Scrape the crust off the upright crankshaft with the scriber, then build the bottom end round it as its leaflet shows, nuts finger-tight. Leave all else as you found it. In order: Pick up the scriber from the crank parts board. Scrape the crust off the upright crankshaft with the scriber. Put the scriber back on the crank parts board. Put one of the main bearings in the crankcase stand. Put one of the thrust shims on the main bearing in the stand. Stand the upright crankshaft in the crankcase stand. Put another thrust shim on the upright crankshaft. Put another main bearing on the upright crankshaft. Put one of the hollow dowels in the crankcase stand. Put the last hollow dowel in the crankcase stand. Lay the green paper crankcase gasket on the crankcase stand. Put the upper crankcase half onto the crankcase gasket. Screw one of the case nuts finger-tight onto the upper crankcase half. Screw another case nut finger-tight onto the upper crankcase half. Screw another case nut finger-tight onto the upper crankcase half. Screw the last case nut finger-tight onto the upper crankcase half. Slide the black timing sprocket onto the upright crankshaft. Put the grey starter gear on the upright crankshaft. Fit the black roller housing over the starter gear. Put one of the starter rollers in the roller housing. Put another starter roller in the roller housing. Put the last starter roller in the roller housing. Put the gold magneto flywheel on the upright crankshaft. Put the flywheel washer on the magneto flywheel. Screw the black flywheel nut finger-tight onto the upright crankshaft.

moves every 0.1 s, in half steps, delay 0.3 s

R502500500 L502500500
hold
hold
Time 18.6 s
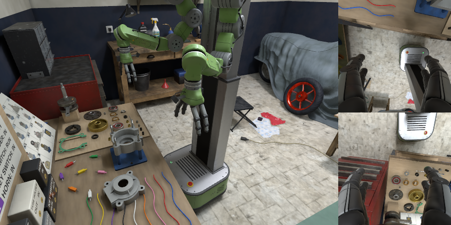C531 R436607537500600500553500415126t518426647i518574647m482574647r482426647e508561558 L521607412500600500447500585126t518574647i518426647m482426647r482574647e560567474

R502498502 L502498502
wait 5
R500500500 L504500499
R501500492500508500500t500506500i500494500m500494500r500506500 L523500485500494500500
R501498482500516500500t500512500i500489500m500489500r500511500 L545500471500488500500e498492500
R500498472500522500500t500511500i500489500m500489500r500511500e490500496 L569500458500480500500e497494495
R497496465500526500500t500509499i500490499m500490499r500510499 L587500451500474500500
R495498465500530500500t500506500i500489500m500489500r500511500 L597500451498468500500
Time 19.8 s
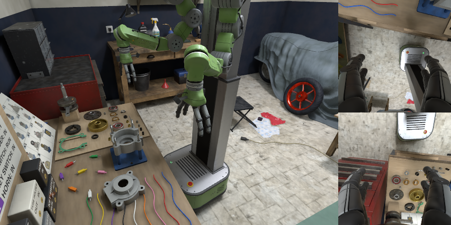C531 R436607536500600500550500413124t518430647i518570647m482570647r482430647e508561558 L524608410500600500445500584126t518574647i518426647m482426647r482574647e559567474

R495496465500532502500t500505500i500489500m500489500r500511500 L597498452498464500500
R498498463498534500500t500505500i500488500m500488500r500512500 L596498458498462498500
R497496465498534500500t500507500i500489497m500489497r500511497 L595496464498460498500
R495496467500534500500t500508500i500489492m500489492r500511492 L592496470498460498500
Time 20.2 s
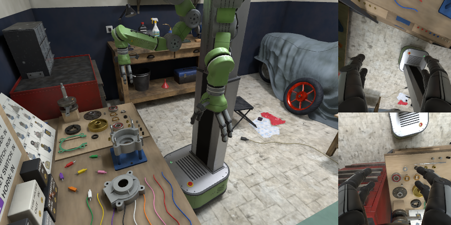C531 R435607529500600501532501405097t518442647i518555647m482555647r482445647e505560557 L541608400499600500430499571126t518574647i518426647m482426647r482574647e559566472

R495496467500532502500t500508500i500487486m500487486r500513486 L591496476500460498500
R495496467498532500500t500509496i500488487m500488487r500512487 L592496482500460498500e510502477
R497496465498534500500t500509493i500489492m500489492r500511492 L595498487498460500500e514504478
R497496465500534500500t500509489i500490497m500490497r500510497 L599498489498462500500e516504476
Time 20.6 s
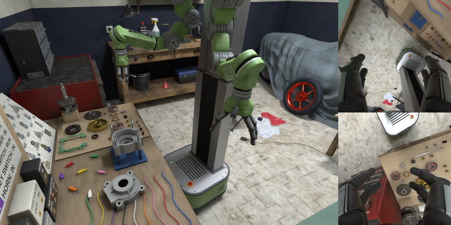C531 R434606521500600501507501400072t518451647i518539641m482539641r482461641e502558555 L561607392499600500413499548126t518574647i518426647m482426647r482574647e559565467

R497494465500532502500t500512487i500490499m500490499r500510499 L600500494498462498500
R497494469498528502500t500510491 L602502498498464498500
R498494473498522500500t500508496i500495500m500495500r500505500 L597504503500468498500
R499494480498518500500t500506499i500495500m500495500r500505500 L580502505500476498500
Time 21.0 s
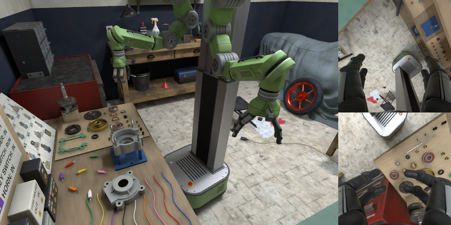C531 R433606513500600501483501401045t518464637i518525631m482525631r482475631e498557552 L581607389499600500403499522126t518574647i518426647m482426647r482574647e562565461

R501494484500514500500t500505500 L558502503500484498500
R501496492500508500500t500507500i500498500m500498500r500502500 L532502503
Rt500506500 L512500504498498498500
Rt500505500
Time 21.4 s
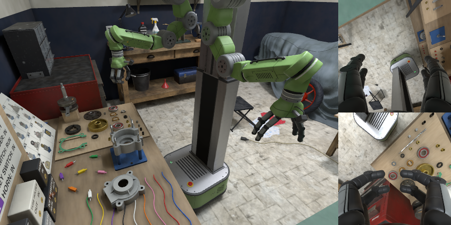C531 R432605508500600500468500405027t518475631i518518631m482518631r482482631e496555550 L599608389499600500400499502126t518574647i518426647m482426647r482574647e567564457

Rt500501499i500498499m500498499r500502499
Rt500502498i500494497m500494497r500506497
Rt500501500i500500501m500500501r500500501
R501498504t500501501i500502501m500502501r500498501
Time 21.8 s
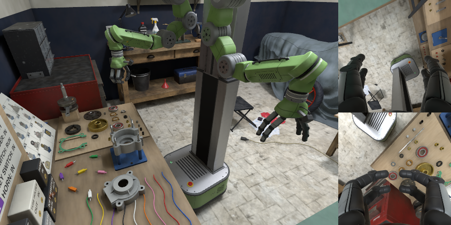C531 R432604507500600500466500406019t518482631i518517630m482517630r482483630e495554549 L601609389500600500400500500126t518574647i518426647m482426647r482574647e568565456

L502498502
hold
hold
hold
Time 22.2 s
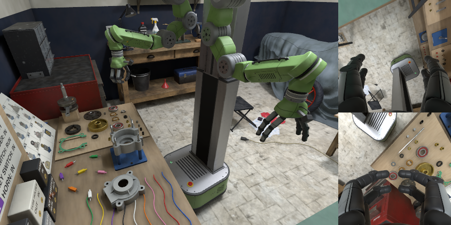C531 R433604507500600500466500406017t518483630i518515630m482515630r482485630e495554550 L601609389500600500400500500126t518574647i518426647m482426647r482574647e568565456

L500498502 B502499505
B507498519
B513497538
B518496552
B520495556
B518495550
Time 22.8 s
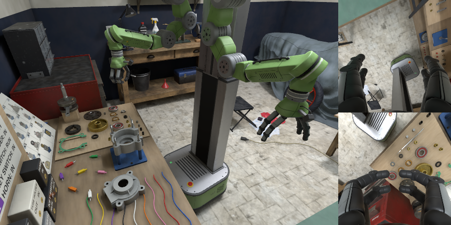C531 R432604505500600500468500405018t518483631i518516630m482516630r482484630e494554548 L603608390500600500400500498126t518574647i518426647m482426647r482574647e568565456

B512497535
B505499516
hold
hold
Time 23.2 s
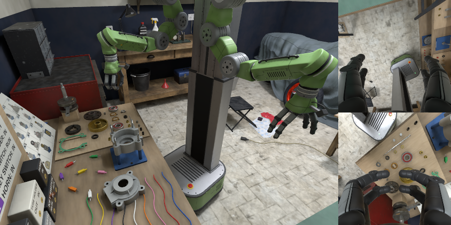C531 R429604484500600500482500402018t518483631i518516630m482516630r482484630e484554537 L615608397500600500401500483126t518574647i518426647m482426647r482574647e571565457

hold
hold
hold
hold
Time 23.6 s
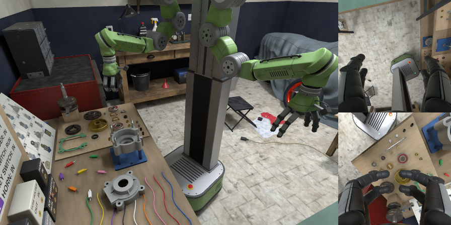C531 R429604481500600500485500401018t518483631i518516630m482516630r482484630e483554535 L618608399500600500402500480126t518574647i518426647m482426647r482574647e572565457

hold
hold
hold
hold
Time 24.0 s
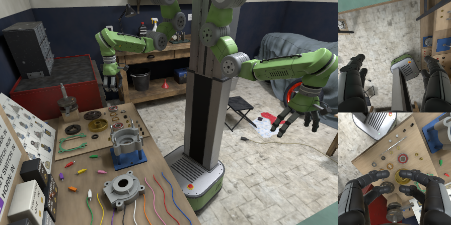C531 R429604481500600500485500401018t518483631i518516630m482516630r482484630e482554535 L618608398500600500402500480126t518574647i518426647m482426647r482574647e572565457

R502500501
R501504496496504499500
R505506491494508498500
R509508486491510495500
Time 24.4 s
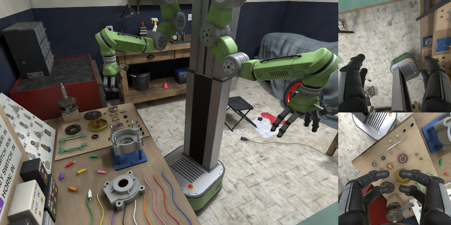C531 R429604481500600500485500401018t518483631i518516630m482516630r482484630e482554535 L618608398500600500402500480126t518574647i518426647m482426647r482574647e572565457

R516510480488514493500
R517512477486518493500
R521514472482522491500
R523516466481524489500
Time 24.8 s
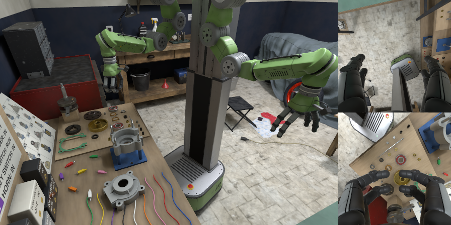C531 R430605478502600497480497402018t518483631i518516630m482516630r482484630e483555535 L618608398500600500402500480126t518574647i518426647m482426647r482574647e572565457

R524516460478528485500
R525514456476534485500
R526512454473538481500
R527510450472540479500e514504514
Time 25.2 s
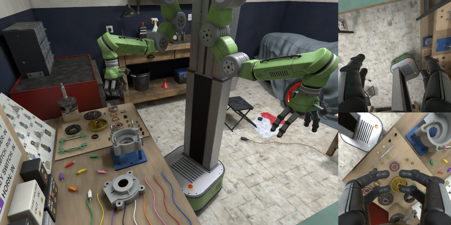C531 R435608472507599484465488407018t518483631i518516630m482516630r482484630e484556536 L618608398500600500402500480126t518574647i518426647m482426647r482574647e572565457

R523506449470544476500e514502514
R519504447469550474500e515506516
R517502449467554469500e517510517
R511496448466556466500e517510517
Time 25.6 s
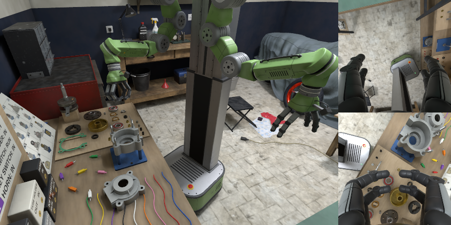C531 R441611459513592462437478425018t518483631i518516630m482516630r482484630e486557539 L618608398500600500402500480126t518574647i518426647m482426647r482574647e572564457

R503492452465558463500e518508520
R497490456465560461500e520508520
R491488462464562459500e522508521
R487486467465558463500e521506523
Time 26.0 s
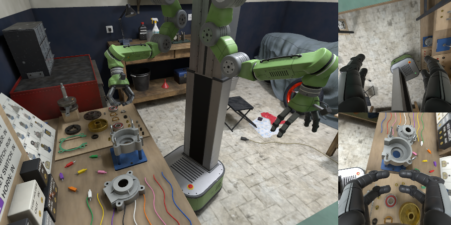C531 R444611448513579441413481455018t518483631i518516630m482516630r482484630e489559541 L618608398500600500402500480126t518574647i518426647m482426647r482574647e572564457

R486484474464552472500e523504525
R494482476465542485500e522504527
R501482479468532501500e521504529
R509480482471524515500e519504530
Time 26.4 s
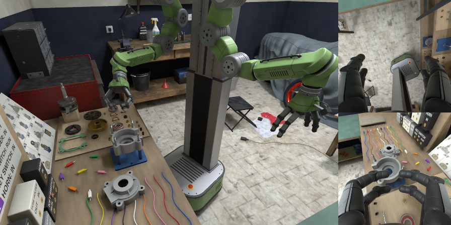C531 R442608439503560420400502498018t518483631i518516630m482516630r482484630e492560545 L618608398500600500402500480126t518574647i518426647m482426647r482574647e572565457

R512480490475522523500e514502531
R509478499478524524500e512500532
R499476508479528522500e507500528
R487474517479532518500
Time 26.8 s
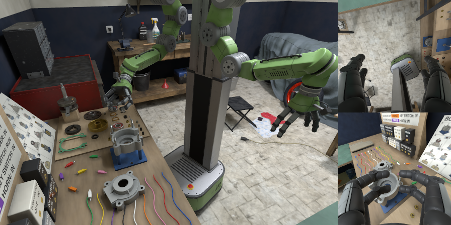C531 R441604433484541410402507521018t518483631i518516630m482516630r482484630e496561550 L618608398500600500402500480126t518574647i518426647m482426647r482574647e572565457

R475478527481538512500
R465480536480544508500e496502516
R457486548480550501500e495510513
R452498561481554493500e493514508 Le500502500
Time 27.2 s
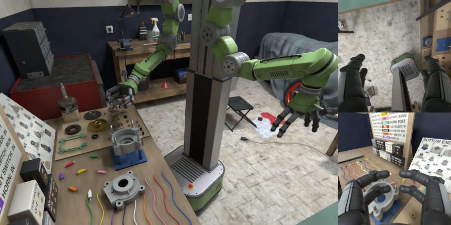C531 R440599434462523411408497539018t518483631i518516630m482516630r482484630e498560556 L618608398500600500402500480126t518574647i518426647m482426647r482574647e572564457

R450506571481558487500e492508504
R455518581481560482500
R458530589481564476500
R461540599469572463500
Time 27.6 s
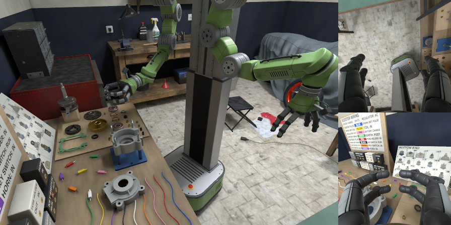C531 R431595444433512426426504567018t518483631i518516630m482516630r482484630e497561558 L618608398500600500402500480126t518574647i518426647m482426647r482574647e572565457

R460548609439584445500
R462550608408594438500
R472546592391594443500
R484538573391592453500
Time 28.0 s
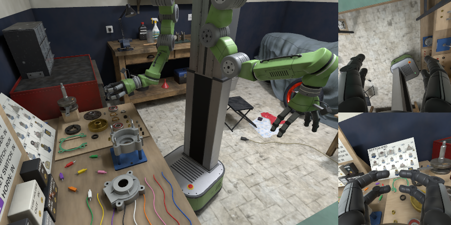C531 R422601463410518460465527590018t518483631i518516630m482516630r482484630e496562558 L618608399500600500402500480126t518574647i518426647m482426647r482574647e572565457

R493534559397590462500
R503532548403590468500
R512532543408592472500e498498482
R518530532414592474500e496494482
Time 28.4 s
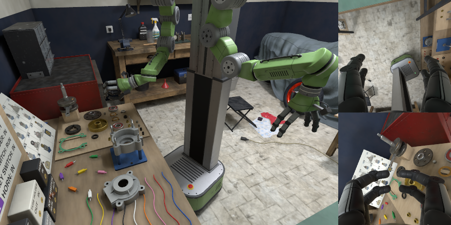C531 R416612484409542498536580547018t518483631i518516630m482516630r482484630e496564555 L618608398500600500402500480126t518574647i518426647m482426647r482574647e572565457

R523528525421592477500
R528524517429588478500
R531518509437588481500
R532516506443586481500
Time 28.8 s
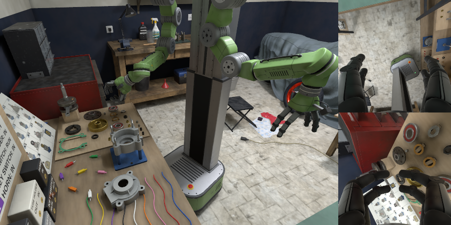C531 R419619493426566516555572459018t518483631i518516630m482516630r482484630e496564552 L618608398500600500402500480126t518574647i518426647m482426647r482574647e572564457

R532510499449582481500e496498488
R534508495454578481500e495494490
R533504491460574481500e495496490
R532500488466570483500e495500490
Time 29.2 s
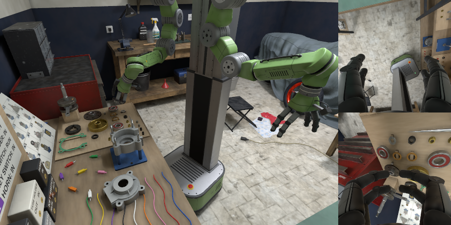C531 R427624495452585520512529405018t518483631i518516630m482516630r482484630e495566549 L618608398500600500402500480126t518574647i518426647m482426647r482574647e572564457

R530496488470566483500
R528494487475562482500
R526492488478554483500
R522492487482548485500
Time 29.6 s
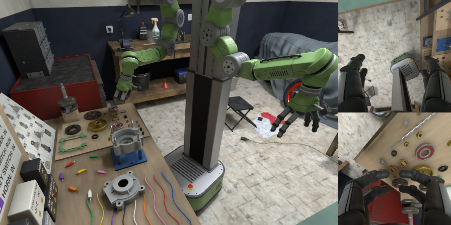C531 R433625493471594515468506405018t518483631i518516630m482516630r482484630e494565548 L618608398500600500402500480126t518574647i518426647m482426647r482574647e572564457

R519492488484544486500
R517492489486538486500
R514490490490532488500
R512492492493526489500
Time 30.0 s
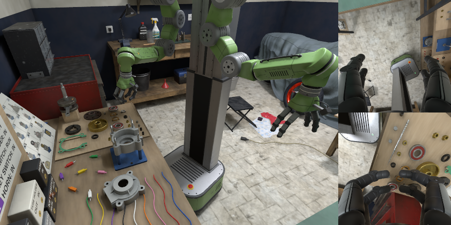C531 R439624490487599508433497426018t518483631i518516630m482516630r482484630e494566547 L618608398500600500402500480126t518574647i518426647m482426647r482574647e572564457

R510492495495520492500e499496497
R508494496496516494500e500494500
R504496500497510497500
hold
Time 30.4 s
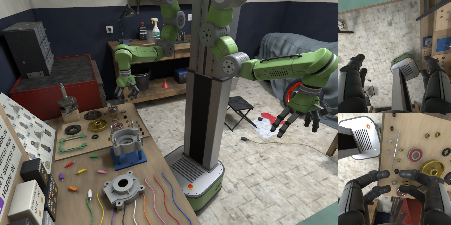C531 R443622487497600502417499444018t518483631i518516630m482516630r482484630e493567546 L618608398500600500402500480126t518574647i518426647m482426647r482574647e572564457

R499500502
hold
hold
hold
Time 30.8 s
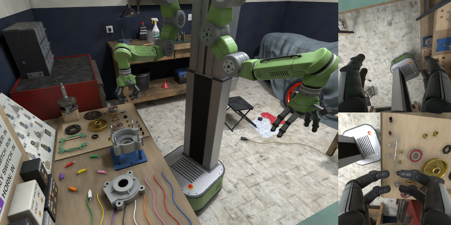C531 R444622486500600500413500451018t518483631i518516630m482516630r482484630e493566546 L618608398500600500402500480126t518574647i518426647m482426647r482574647e572564457

R501504503e500504500 L499504502e501510498
R501518503e500516500 L499516502e501522498
R501534503e500532500 L499534502e500534500
R499548502e500542500 L499546502e499542502
R497552501e500546500 L499550502e499546502
R498546499e500544500 L499544502e500546500
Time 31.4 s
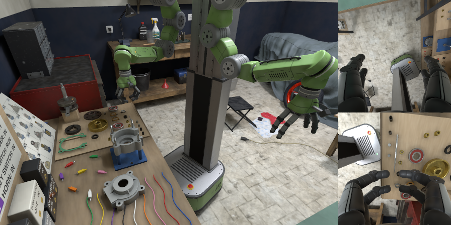C531 R444624486500600500413500451018t518483631i518516630m482516630r482484630e493567546 L618611398500600500402500480126t518574647i518426647m482426647r482574647e572566457

R500542500e500544500 L499542502e500544500
R501542503e500544500 L501542503e500544500
R501536503e500542500 L501538503e500542500
R499522502e500532500 L499522502e501532498
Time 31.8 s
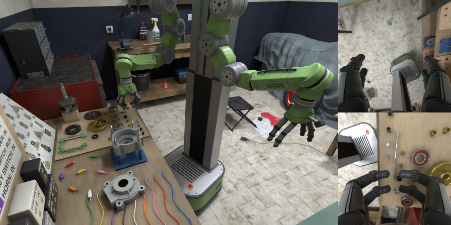C531 R444635486500600500413500451018t518483631i518516630m482516630r482484630e493576545 L618621398500600500402500480126t518574647i518426647m482426647r482574647e572575458

hold
hold
hold
hold
